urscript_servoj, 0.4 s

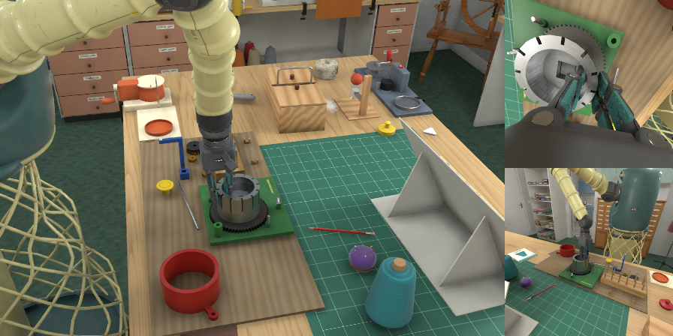R joints 127 40 15 129 -100 -36 -4, 536 -300 107, 3 -1 -100, -98 18 -4, 21. Torso joints 847. Base. Camera 218 -1276 919, 31 75 -58, 92 -38 0
servoj([2.2222, 0.7056, 0.2556, 2.2550, -1.7449, -0.6250, -0.0667])
rq_move(207)
set_torso([0.847])
set_base([0.000, 0.000, 0.0000])

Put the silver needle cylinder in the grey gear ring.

servoj([2.2143, 0.7079, 0.2534, 2.2573, -1.7907, -0.6206, -0.0317])
rq_move(229)
set_base([0.000, 0.000, -0.0003])
